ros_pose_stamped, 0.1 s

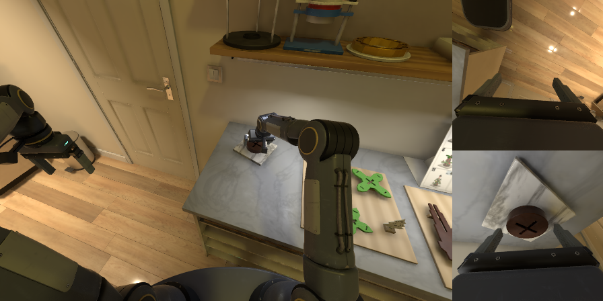R 702 -173 918, 45 2 -89, -3 100 0, 110. L 399 463 1102, 0 0 -100, 0 100 0, 110. Base. Camera 55 -1 1521, 70 -2 -71, -3 -100 0
right_pose: {position: {x: 0.7016, y: -0.1730, z: 0.9185}, orientation: {x: -0.017, y: 0.972, z: 0.006, w: 0.234}}
right_gripper: {position: 0.1100}
left_pose: {position: {x: 0.3992, y: 0.4630, z: 1.1024}, orientation: {x: 0.000, y: -1.000, z: 0.000, w: 0.001}}
left_gripper: {position: 0.1100}
base: {forward: 0.0000, left: 0.0000, turn_left: 0.000}

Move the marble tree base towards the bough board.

right_pose: {position: {x: 0.7036, y: -0.1734, z: 0.9126}, orientation: {x: -0.017, y: 0.972, z: 0.005, w: 0.235}}
left_pose: {position: {x: 0.3991, y: 0.4629, z: 1.1024}, orientation: {x: 0.000, y: -1.000, z: 0.000, w: 0.000}}
base: {forward: 0.0001, left: 0.0001, turn_left: 0.000}
